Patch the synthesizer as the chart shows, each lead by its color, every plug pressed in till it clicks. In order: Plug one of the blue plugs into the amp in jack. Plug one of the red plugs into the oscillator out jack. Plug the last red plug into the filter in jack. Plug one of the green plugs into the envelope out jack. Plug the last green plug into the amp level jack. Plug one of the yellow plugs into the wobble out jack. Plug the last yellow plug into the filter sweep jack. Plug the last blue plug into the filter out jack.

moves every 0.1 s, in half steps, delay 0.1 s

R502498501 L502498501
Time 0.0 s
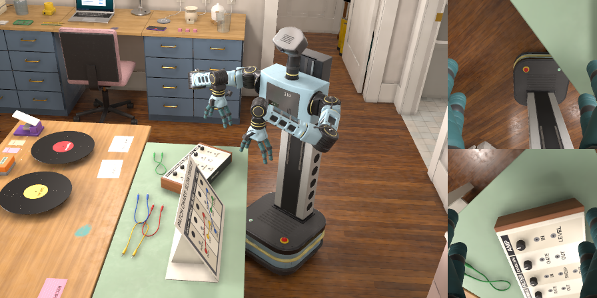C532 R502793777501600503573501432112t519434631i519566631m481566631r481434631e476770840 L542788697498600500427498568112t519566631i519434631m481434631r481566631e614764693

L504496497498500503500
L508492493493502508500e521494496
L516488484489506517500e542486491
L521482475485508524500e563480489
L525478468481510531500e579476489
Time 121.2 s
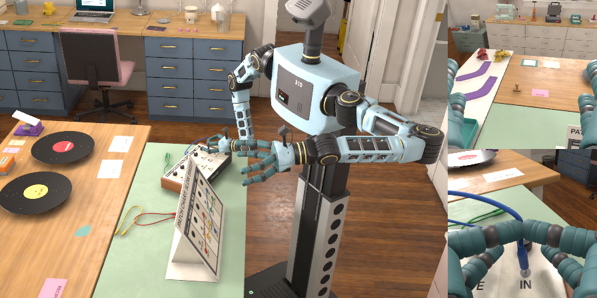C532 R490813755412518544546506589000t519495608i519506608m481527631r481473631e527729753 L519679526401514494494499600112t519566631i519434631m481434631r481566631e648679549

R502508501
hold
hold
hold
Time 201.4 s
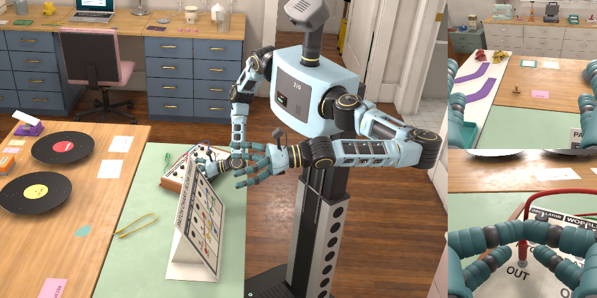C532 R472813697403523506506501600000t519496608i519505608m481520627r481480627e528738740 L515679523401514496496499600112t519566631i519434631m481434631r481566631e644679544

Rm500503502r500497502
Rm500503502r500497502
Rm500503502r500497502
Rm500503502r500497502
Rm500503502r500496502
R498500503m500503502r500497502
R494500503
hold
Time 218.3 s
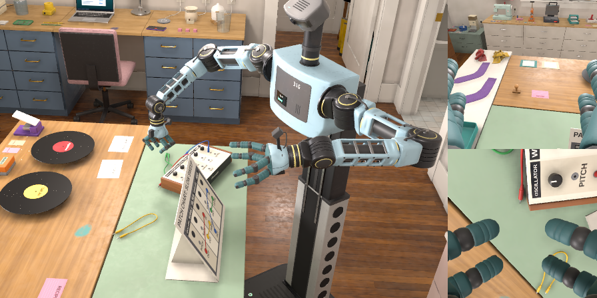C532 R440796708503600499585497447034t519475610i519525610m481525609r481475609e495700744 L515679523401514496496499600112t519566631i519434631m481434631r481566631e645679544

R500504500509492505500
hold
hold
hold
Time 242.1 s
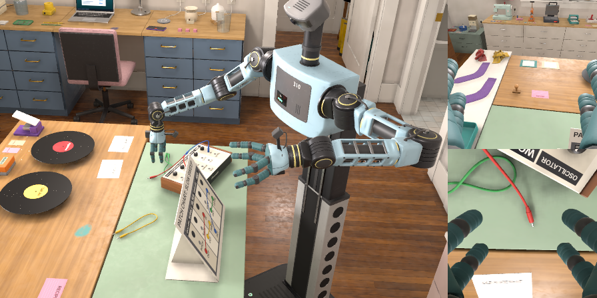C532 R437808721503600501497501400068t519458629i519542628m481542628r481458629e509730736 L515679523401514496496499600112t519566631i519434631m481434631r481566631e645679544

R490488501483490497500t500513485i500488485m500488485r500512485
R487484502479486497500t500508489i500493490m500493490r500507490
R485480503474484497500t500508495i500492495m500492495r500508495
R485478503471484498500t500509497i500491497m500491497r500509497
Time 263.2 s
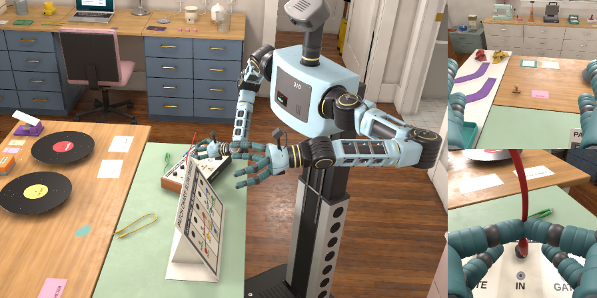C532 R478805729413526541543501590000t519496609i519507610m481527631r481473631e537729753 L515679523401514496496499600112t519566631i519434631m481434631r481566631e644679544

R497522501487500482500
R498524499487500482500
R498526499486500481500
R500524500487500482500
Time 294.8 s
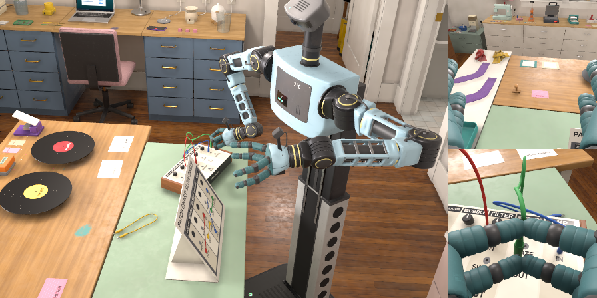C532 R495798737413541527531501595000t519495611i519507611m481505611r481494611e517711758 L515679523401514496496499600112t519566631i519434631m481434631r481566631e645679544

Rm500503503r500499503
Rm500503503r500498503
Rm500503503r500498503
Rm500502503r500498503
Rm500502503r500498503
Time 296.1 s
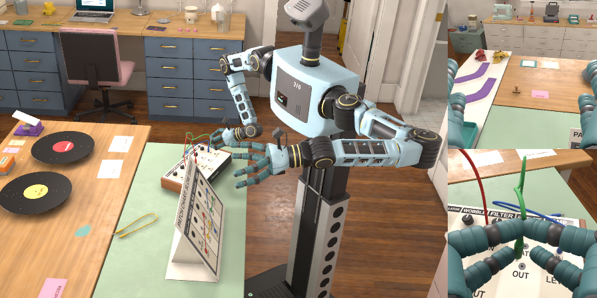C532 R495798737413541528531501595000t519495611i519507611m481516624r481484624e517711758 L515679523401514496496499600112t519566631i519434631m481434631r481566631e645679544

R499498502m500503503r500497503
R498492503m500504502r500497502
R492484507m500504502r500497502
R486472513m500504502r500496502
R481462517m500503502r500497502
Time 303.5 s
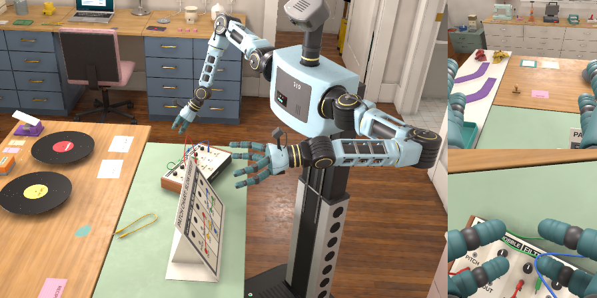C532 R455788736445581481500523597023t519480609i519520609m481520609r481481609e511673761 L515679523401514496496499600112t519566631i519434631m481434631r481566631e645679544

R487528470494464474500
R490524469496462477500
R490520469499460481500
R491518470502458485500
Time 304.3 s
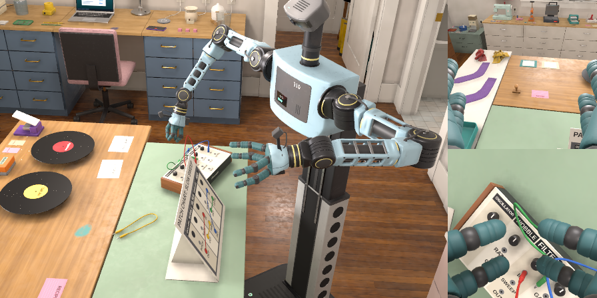C532 R452796726475590464466527590023t519480609i519520609m481520609r481481609e509686760 L515679523401514496496499600112t519566631i519434631m481434631r481566631e645679544

R498518487515458494500
R499518490516458495500
R502520492518458496500
R502520492518460496500
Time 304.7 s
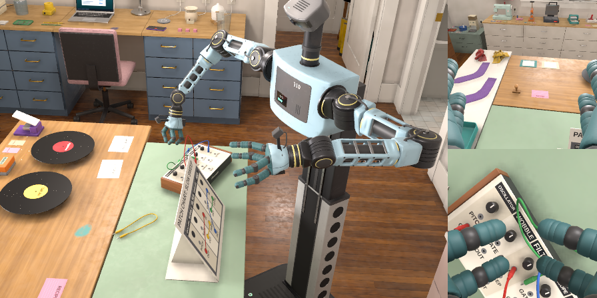C532 R452799725486593466448522582023t519480609i519520609m481520609r481481609e508691759 L515679523401514496496499600112t519566631i519434631m481434631r481566631e645679544

R504520493518460496500
R504520493520462497500
R502520492522460498500
R502518492522462498500
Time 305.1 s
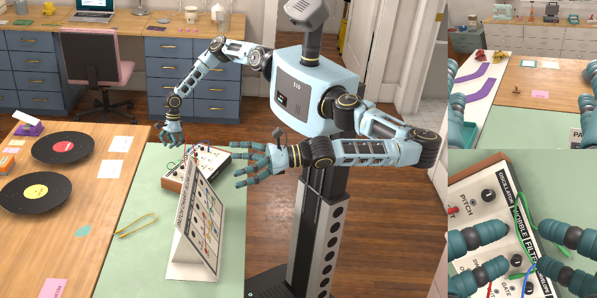C532 R452802724495596473432516571023t519480609i519520609m481520609r481481609e506696757 L515679523401514496496499600112t519566631i519434631m481434631r481566631e645679544

R499518490523462499500
R496514491522462501500e482522479
R493514492524462502500
R491512491524462502500
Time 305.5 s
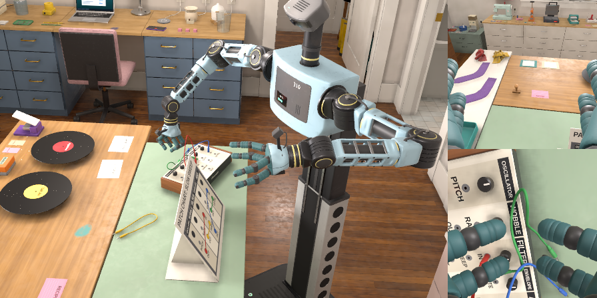C532 R452805722500599485417508555023t519480609i519520609m481520609r481481609e504700754 L515679523401514496496499600112t519566631i519434631m481434631r481566631e645679544

R490508492521468503500
R492506493517474503500
R495502497512484502500
hold
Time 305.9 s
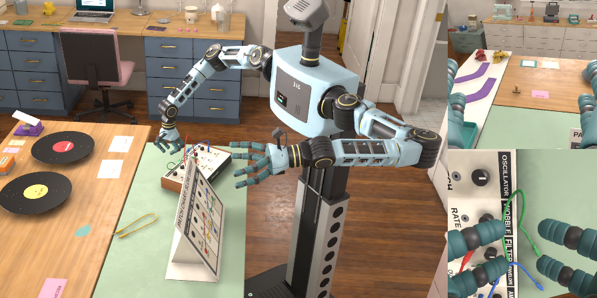C532 R450806722500600495410503543023t519480609i519520609m481520609r481481609e502703751 L515679523401514496496499600112t519566631i519434631m481434631r481566631e645679544

R500500500
hold
hold
hold
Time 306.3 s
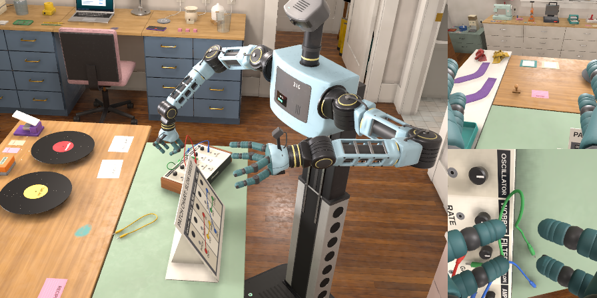C532 R450807722500600497409501541023t519480609i519520609m481520609r481481609e502703751 L515679523401514496496499600112t519566631i519434631m481434631r481566631e645679544

R503506502t500501499i500497499m500498499r500502499
R504512505498502499500t500505497i500492496m500493496r500507496
R508524507498506499500t500502499i500497498m500497498r500503498
R509532509498508499500t500505498i500492496m500492496r500508496
R509538512499510502500t500500501i500499501m500499501r500501501
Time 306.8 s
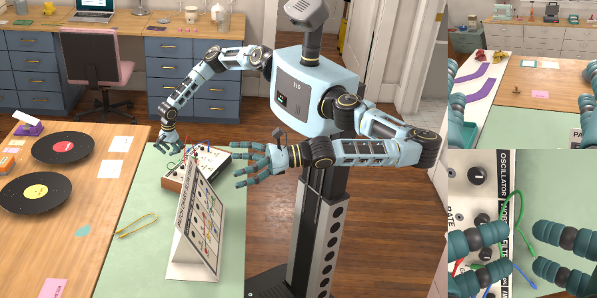C532 R450809722500600496410502543015t519483607i519515607m481516607r481485607e502705750 L515679523401514496496499600112t519566631i519434631m481434631r481566631e645679544

R509540512499508502500t500504499i500494498m500495498r500505498
R509542509499508502500t500499502i500504503m500503503r500496503
R507540508
R506536506500504500500r500496503
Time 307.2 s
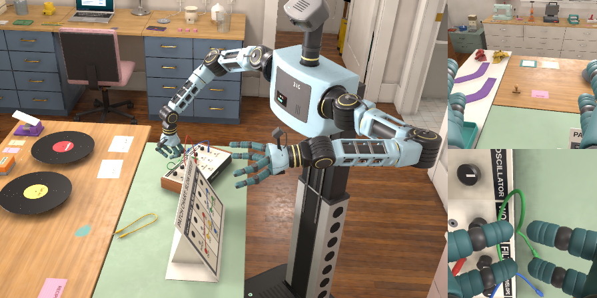C532 R451815724500600496412502547011t519485608i519512607m481513607r481487607e502708748 L515679523401514496496499600112t519566631i519434631m481434631r481566631e645679544

R503528504
R502518501
hold
hold
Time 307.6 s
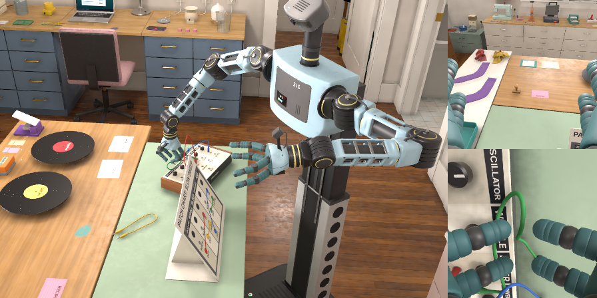C532 R452819724500600496412502548015t519484609i519516609m481516609r481484609e502711746 L515679523401514496496499600112t519566631i519434631m481434631r481566631e645679544

hold
hold
R502506501
R501510503
R501516503
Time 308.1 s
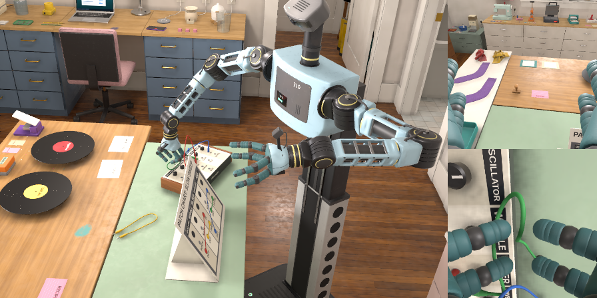C532 R452820724500600496412502548016t519484609i519516609m481516609r481484609e502711746 L515679523401514496496499600112t519566631i519434631m481434631r481566631e645679544

R501514503
R502510501
hold
hold
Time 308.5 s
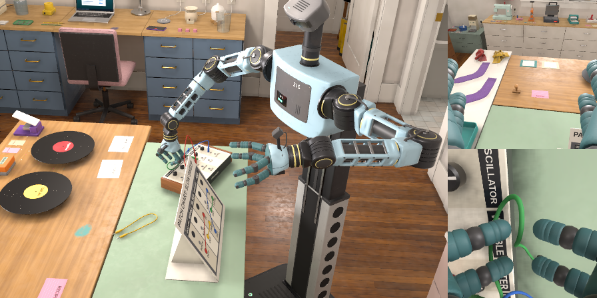C532 R451822724500600496412502548016t519484609i519516609m481516609r481484609e502713745 L515679523401514496496499600112t519566631i519434631m481434631r481566631e645679544

hold
R502500501t500505500i500495500m500495500r500505500
hold
Rt500505500i500495500m500495500r500505500
Rt500505500i500495500m500495500r500505500
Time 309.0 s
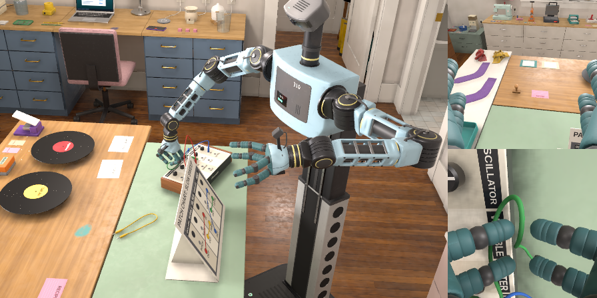C532 R451823724500600496412502548008t519488609i519512609m481512609r481488609e502713745 L515679523401514496496499600112t519566631i519434631m481434631r481566631e645679544

Rt500505500i500495500m500495500r500505500
Rt500505500i500495500m500495500r500505500
Rt500505500i500495500m500495500r500505500
Rt500500499i500499499m500495500r500505500
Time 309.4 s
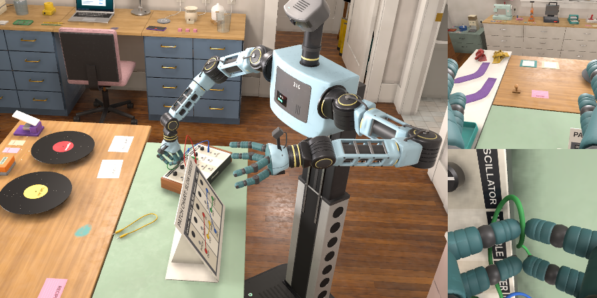C532 R451823724500600496412502548001t519492611i519509611m481506609r481493610e502713745 L515679523401514496496499600112t519566631i519434631m481434631r481566631e645679544

Rt500500498m500495500r500505500
Rm500494499r500506499
Rt500504497i500495497m500496496r500504496
Rt500506496i500493495m500494493r500507493
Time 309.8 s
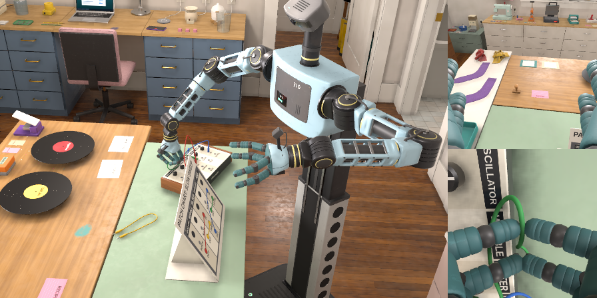C532 R451823724500600496412502548001t519491610i519509610m481506612r481494612e502713745 L515679523401514496496499600112t519566631i519434631m481434631r481566631e645679544

Rt500508495i500490493m500491491r500509491
hold
R496496500
R489494499
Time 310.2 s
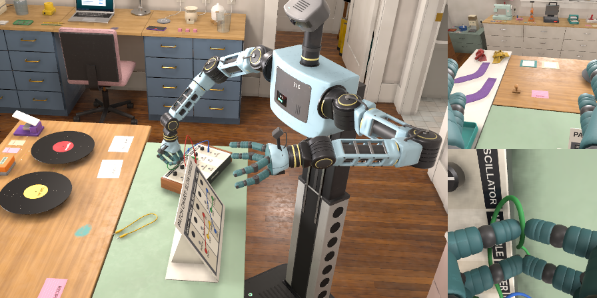C532 R451823724500600496412502548001t519492610i519509610m481505609r481495610e501713745 L515679523401514496496499600112t519566631i519434631m481434631r481566631e645679544

R480488496
R472486493502500501500
R466484491
R464484487
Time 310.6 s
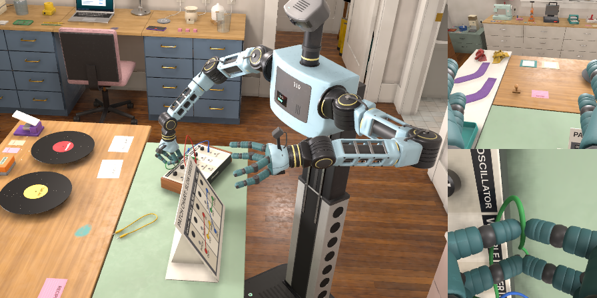C532 R448821724500600496412502548001t519492610i519509610m481505609r481495610e500714743 L515679523401514496496499600112t519566631i519434631m481434631r481566631e645679544

R466484483
R466484479
R466486479
R467486477
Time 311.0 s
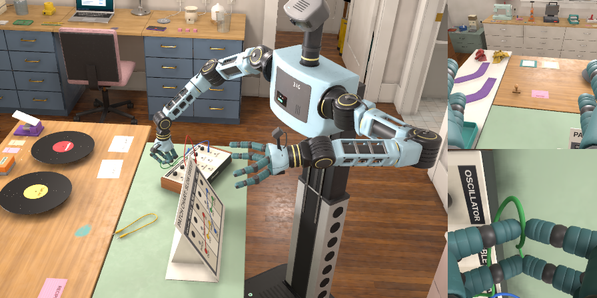C532 R443819721500600497412501548001t519492610i519509610m481505609r481495610e498715739 L515679523401514496496499600112t519566631i519434631m481434631r481566631e645679544

R468486480
R468486480
R469482483
R469478481
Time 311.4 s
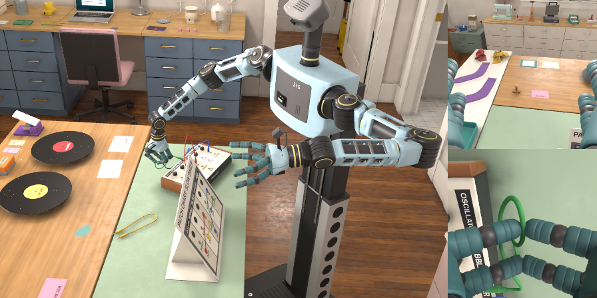C532 R437817718500600496412502548001t519492610i519509610m481505609r481495610e496716735 L515679523401514496496499600112t519566631i519434631m481434631r481566631e645679544

R472474484
R475472484
R476470486
R476470486
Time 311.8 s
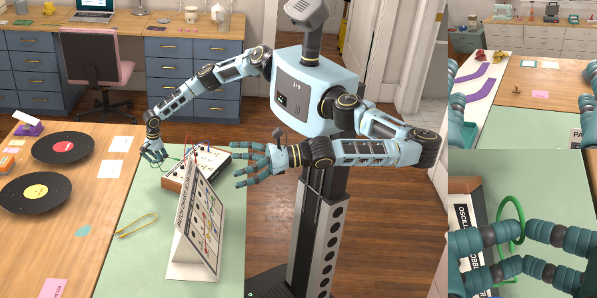C532 R433813715500600497412501548001t519492610i519509610m481505609r481495610e494716732 L515679523401514496496499600112t519566631i519434631m481434631r481566631e645679544

R477472487
R483478489
R490484492
hold
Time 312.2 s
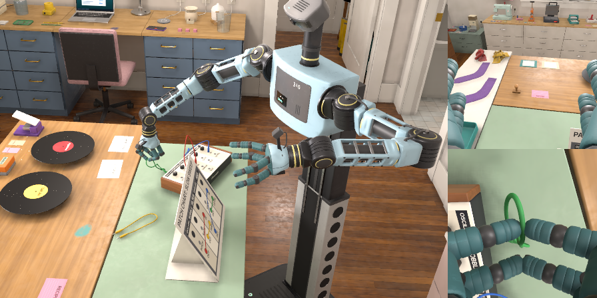C532 R429810713500600497412501548001t519492610i519509610m481505609r481495610e493715730 L515679523401514496496499600112t519566631i519434631m481434631r481566631e645679544

hold
hold
hold
R500492504499504502500
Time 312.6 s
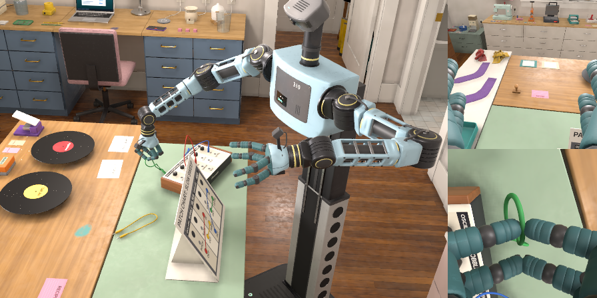C532 R429809713500600497412501548001t519492610i519509610m481505609r481495610e493715730 L515679523401514496496499600112t519566631i519434631m481434631r481566631e645679544

R500484509499506502500
R496472516500510500500
R496462520500512500500
R494454524500514500500
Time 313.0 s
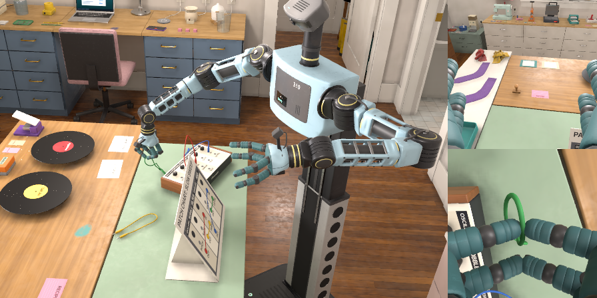C532 R428807714499600497414501551001t519492610i519509610m481505609r481495610e493713732 L515679523401514496496499600112t519566631i519434631m481434631r481566631e645679544

R494450524500514500500
R494454531500516500500
R495458534500520500500
R496462541498522499500
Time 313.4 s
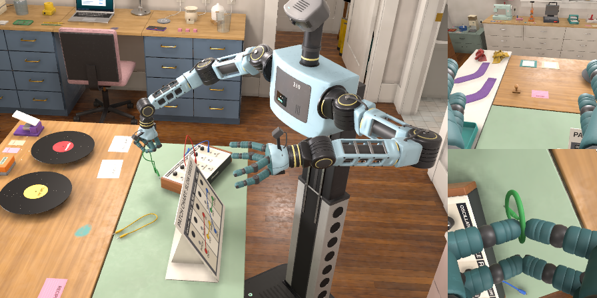C532 R427799718498600497418501557001t519492610i519509610m481505609r481495610e493710737 L515679523401514496496499600112t519566631i519434631m481434631r481566631e645679544

R499466543498524499500e503476520
R498466545500524500500
R500468546500526500500
R502472547500526500500
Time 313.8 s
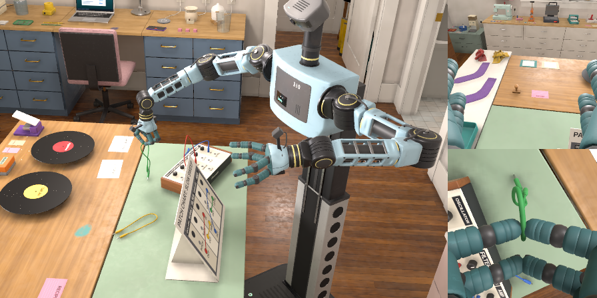C532 R426794724498600496426501567001t519492610i519509610m481505609r481495610e494706740 L515679523401514496496499600112t519566631i519434631m481434631r481566631e645679544

R504476550500526500500
R508484552500526500500
R511488554500526500500
R511492554500526500500
